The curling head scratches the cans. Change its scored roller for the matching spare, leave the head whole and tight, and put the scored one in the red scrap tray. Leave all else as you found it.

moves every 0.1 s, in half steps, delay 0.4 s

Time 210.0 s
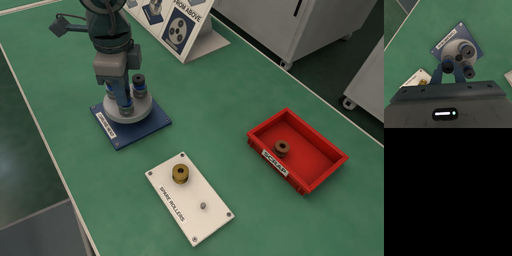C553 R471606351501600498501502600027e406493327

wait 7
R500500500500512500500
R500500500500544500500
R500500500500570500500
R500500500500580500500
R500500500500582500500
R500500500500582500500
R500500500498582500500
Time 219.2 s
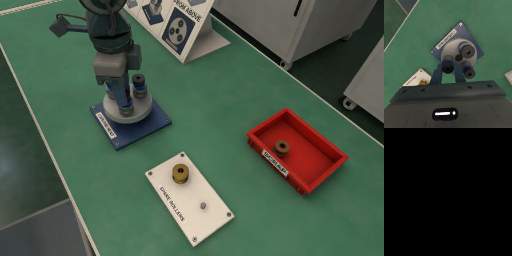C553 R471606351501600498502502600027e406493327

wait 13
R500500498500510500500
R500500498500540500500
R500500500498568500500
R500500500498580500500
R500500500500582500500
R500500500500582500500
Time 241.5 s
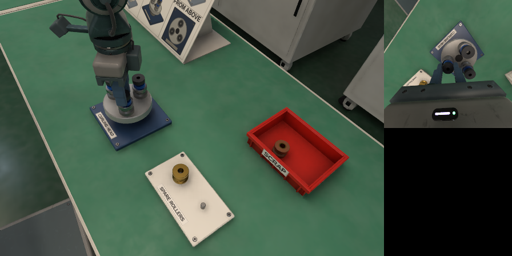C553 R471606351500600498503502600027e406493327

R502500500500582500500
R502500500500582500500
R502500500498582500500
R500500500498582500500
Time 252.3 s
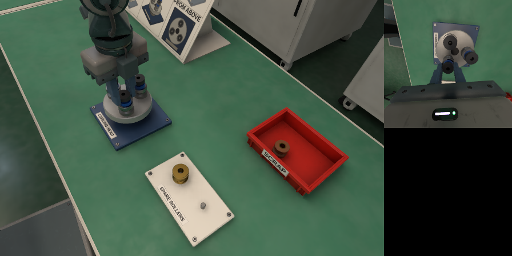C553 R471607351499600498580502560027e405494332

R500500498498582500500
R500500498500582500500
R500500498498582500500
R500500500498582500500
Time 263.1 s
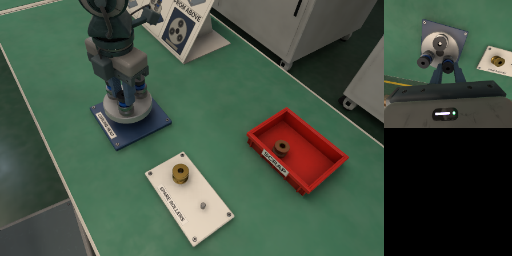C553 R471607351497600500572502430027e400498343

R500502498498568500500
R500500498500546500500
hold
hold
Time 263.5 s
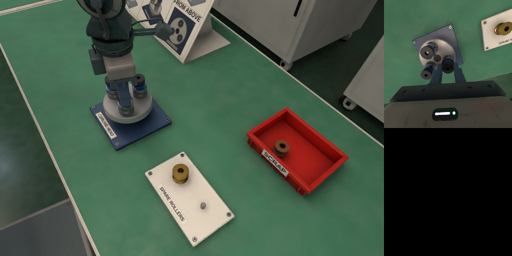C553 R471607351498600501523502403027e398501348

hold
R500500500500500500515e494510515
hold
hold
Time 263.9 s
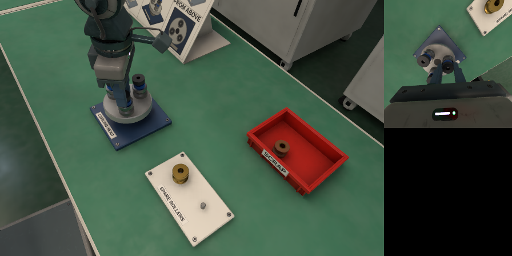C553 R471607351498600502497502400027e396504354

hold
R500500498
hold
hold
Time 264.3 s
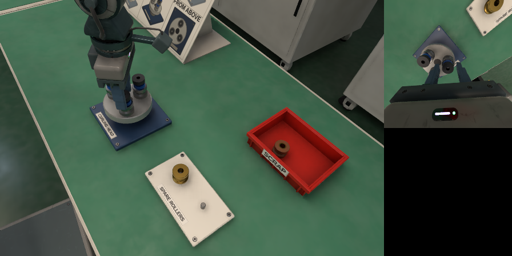C553 R471607351498600502497502400042e395505356

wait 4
R500500500498492498496e492508511
R500500502496480497500e487512518
R500500502496458497500
R502500500498434498500
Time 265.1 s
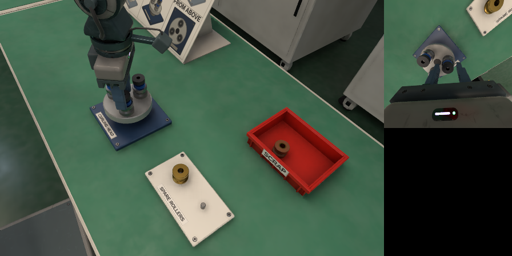C553 R472607351498600502497502400042e395505355

R502498498500414500500
R500500500500402500500
R500500500500396500500
R498498498500394500500
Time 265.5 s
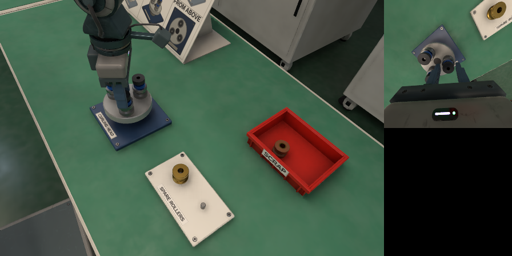C553 R471607351500600500519500402038e394505355

R500498500500394500500
R500500500500396500500
R500500500500398500500
R500498500502404500500
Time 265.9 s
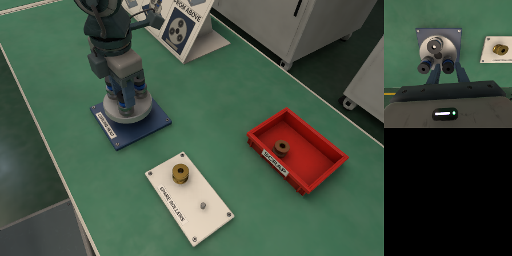C553 R471607351500600499579500438038e398499346

R498500500500414502500
R500502500500428500500
R500500502500456500500
R500498500
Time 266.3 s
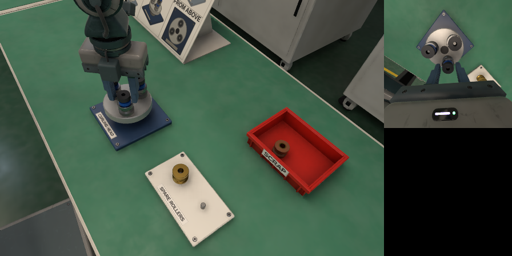C553 R471607351501600499600499509038e401496338

R500500500
hold
R500500500500500500495
hold
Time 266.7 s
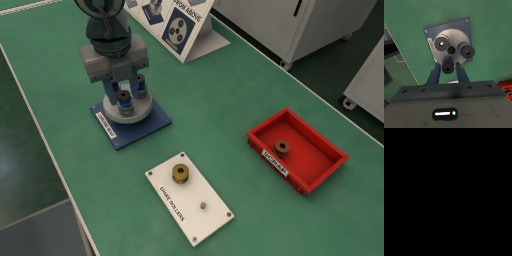C553 R471607351500600500587500549038e402495335

hold
R500500500500500500495
hold
R500500500500500500495
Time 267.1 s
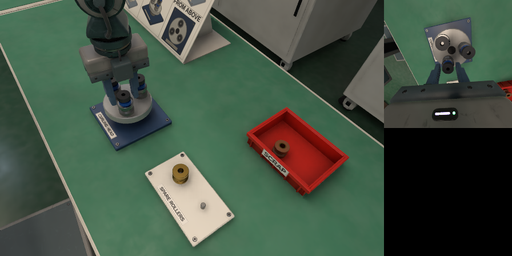C553 R471607351500600500587500549033e402495335

hold
R500500500500500500495
hold
hold
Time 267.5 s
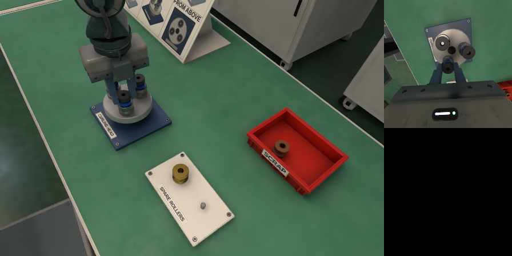C553 R471607351500600500587500549027e402495335

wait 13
R500500500500508500500
R500500500500520500500
R500500500500528500500
R500500500500532500500
R500500500500532500500
R500500500500532500500
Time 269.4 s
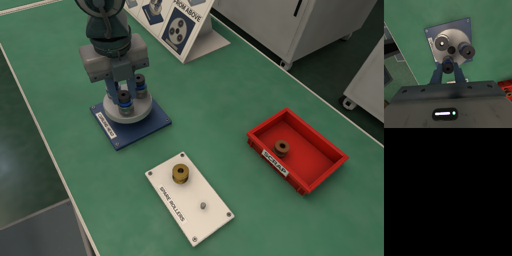C553 R471607351500600499590500544027e402495336

R500500500500532500500
R500500500500532500500
R500500500500532500500
R500500500500532500500
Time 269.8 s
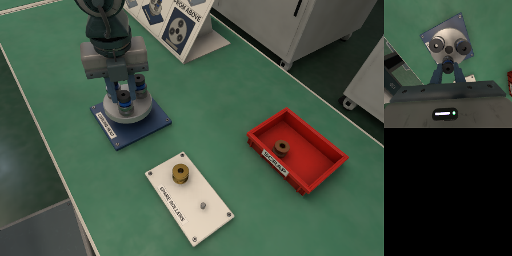C553 R471607351500600499598500522027e401496337

R500500500502532500500
R500500500502532500500
R500500500500532500500
R500500500500532500500
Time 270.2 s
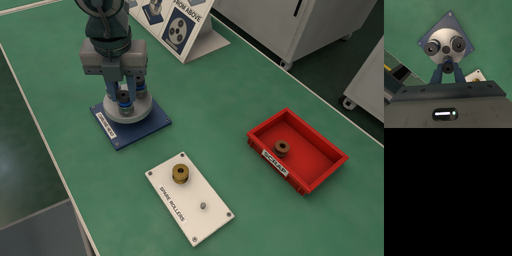C553 R471607351500600499600500499027e400497339

R500500500500532500500
R500500500500532500500
R500500500500532500500
R500500500500532500500
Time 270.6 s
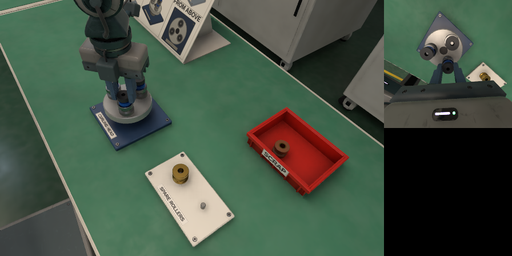C553 R471607351500600500597500475027e400497341

R498500500500524500500
hold
hold
hold
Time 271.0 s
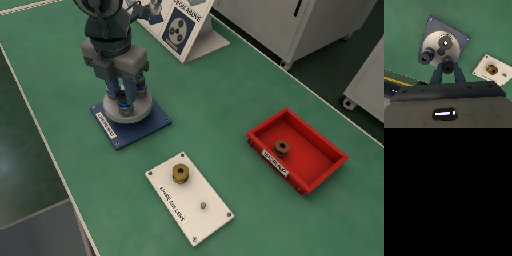C553 R471607351500600500589500454027e399498343

R500500500500514500500
R500500500500540500500
R500500500500558500500
R500500500500564500500
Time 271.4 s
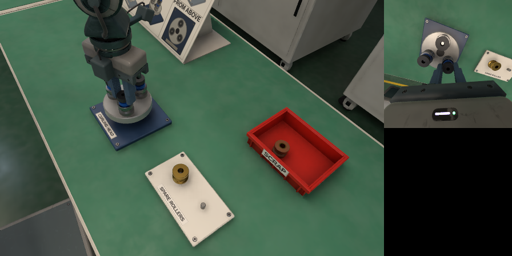C553 R471607351500600500586500449027e398498344

R500500498500564500500
R498500500500566500500
R498500498500566500505
R500500500500566500500
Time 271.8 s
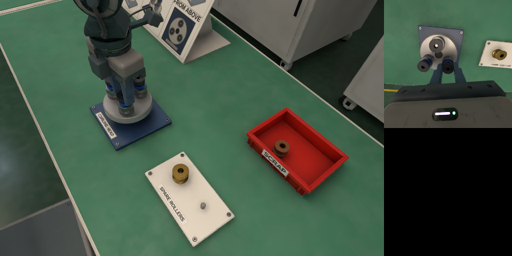C553 R471607351500600500564500423027e397500348

R500502500500564502500
R500502500500550500500
R500502500500526500500
hold
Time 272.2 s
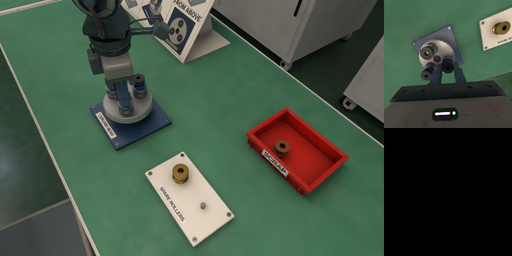C553 R471607351500600500521500402027e395504353

hold
R500500500500500500515
hold
hold
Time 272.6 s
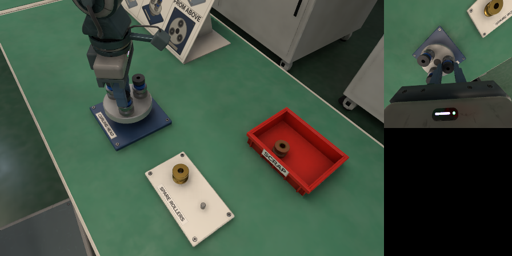C553 R472607351500600501499501400027e394506356

hold
hold
hold
hold
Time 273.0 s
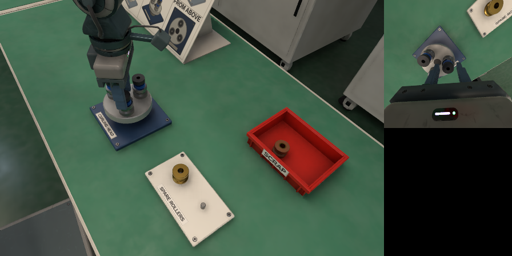C553 R472607351500600501499501400042e394506356

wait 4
R500500500500486500500
R500500500500462500500
R500500500500444500500
R500500500500436500500
R500500500500436500500
R500498500500436500500
R500498498500436500500
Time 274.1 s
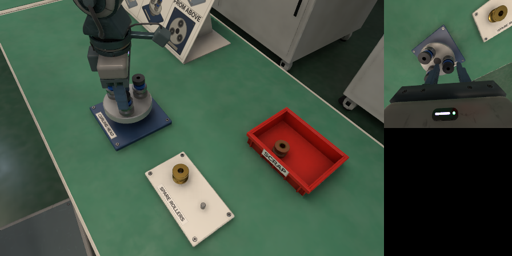C553 R471607351499600500523500403042e395504353

R500500500500436500500
R500500500500438500500
R500500500500438498500
R500500500500436500500
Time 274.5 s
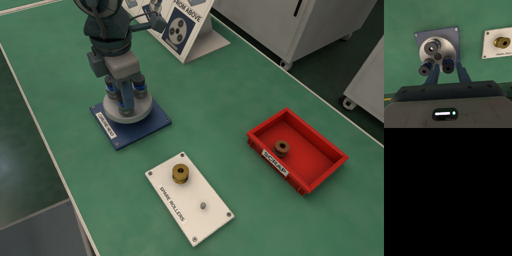C553 R471607351500600500564500424042e397500347

R498500500500436500500
R500500500500438500500
R500500498500438500500
R500498498500436500500
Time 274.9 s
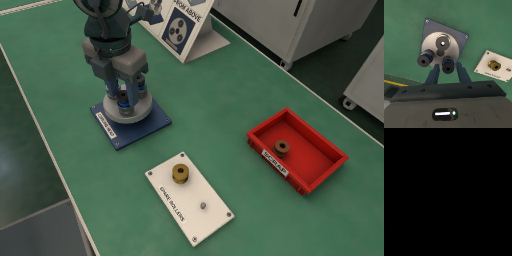C553 R471607351500600500592500461042e399498342

R500498500500436500500
R500500500500436500500
R502500502500438500500
R500500502500438500500
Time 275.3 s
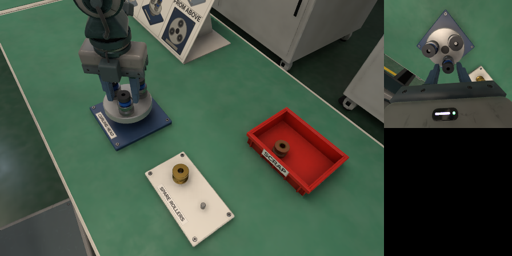C553 R471607351500600500600500506042e401496338

R498500500500436500500
R498500500500436500500
R500500500500436500500
R500500500500436500500
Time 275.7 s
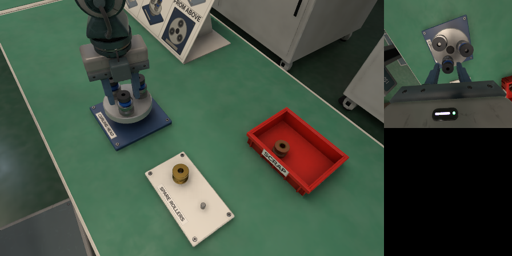C553 R471607351501600500587500550042e403495334

R502500498500438500500
R502500498500438500500
R500500500500436500500
R498500502500436500500
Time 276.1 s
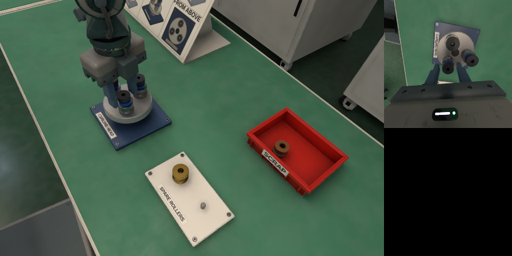C553 R470607351501600500555500584042e404494331

R500500500500450500500
R500500500500476500500
R500498500
hold
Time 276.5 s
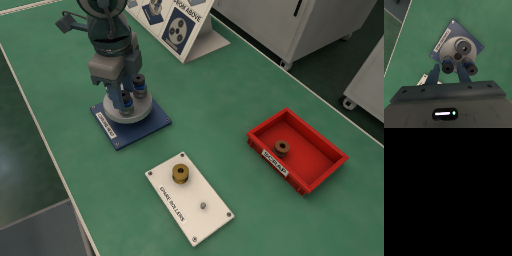C553 R471607351501600500511500599042e406493328

hold
hold
hold
hold
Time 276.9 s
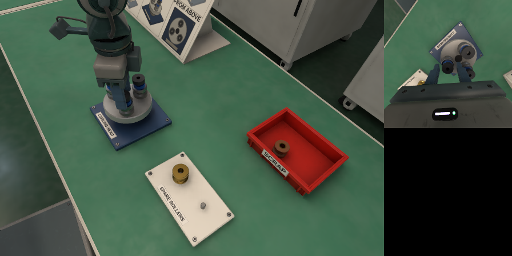C553 R471607351501600500501500600042e406493327

R500500500500500500495
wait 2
R500500500500500500495
hold
R500500500500500500495
hold
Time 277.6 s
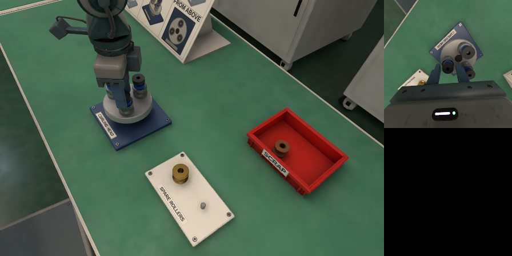C553 R471607351501600500501500600037e406493327

R500500500500500500495
hold
hold
hold
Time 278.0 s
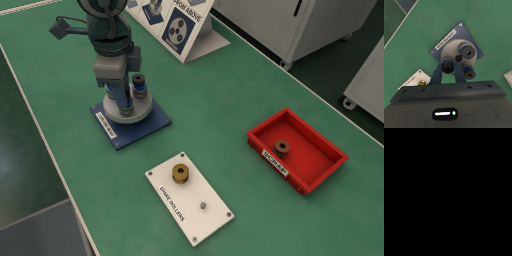C553 R471607351501600500501500600028e406493327

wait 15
R500500502500518500500
R500500502500550500500
R500500502500574500500
R500500500500582500500
R500500500502582500500
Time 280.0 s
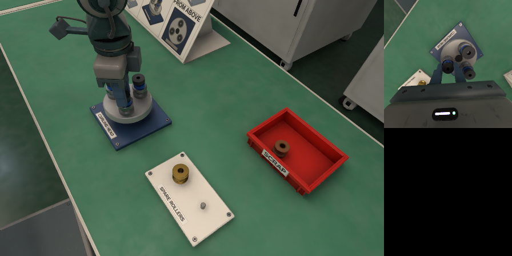C553 R471607351501600500505500600027e406493327

R500500500502584500500
R500500500500584500500
R500502500500584500500
R500502500500582500500
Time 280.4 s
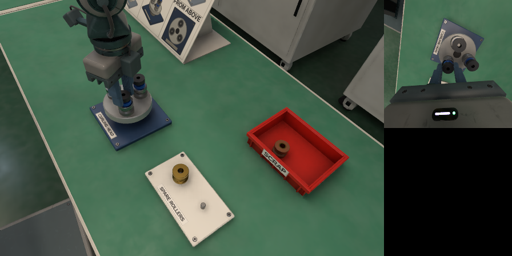C553 R471607351500600500557500582028e405494330

R500500498500584500500
R500500498500584500500
R500500498500582498500
R500500498500584500500
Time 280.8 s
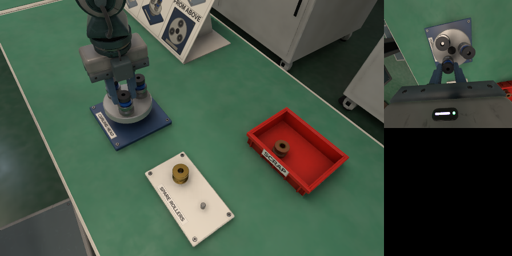C553 R471607351500600499593500536028e403495334

R500500500500584500500
R500500500500582500500
R500500500500582500500
R500500500500584500500
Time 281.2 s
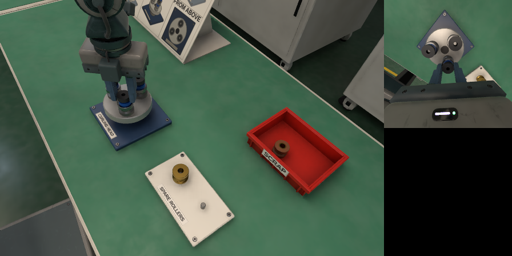C553 R471607351500600500597500477028e401496338

R500500500500584500500
R500500500500582500500
R500500500500584500500
R500502498500584500500
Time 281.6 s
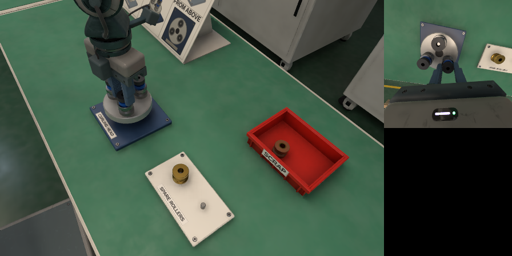C553 R471607351499600500567500426027e399498344

R500502498500566500500
R500500500500532500500
R500500500500510500500
hold
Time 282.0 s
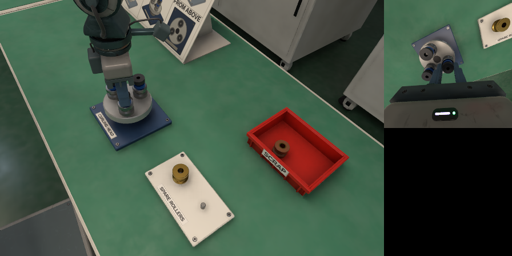C553 R472607351500600501514501401027e396502350

hold
R500500500500500500515e498508512
hold
hold
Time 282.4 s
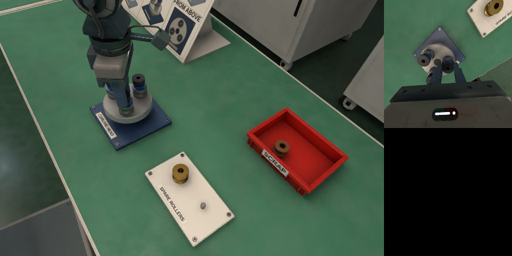C553 R472607351500600501500501400027e395504353

R500500498
hold
hold
hold
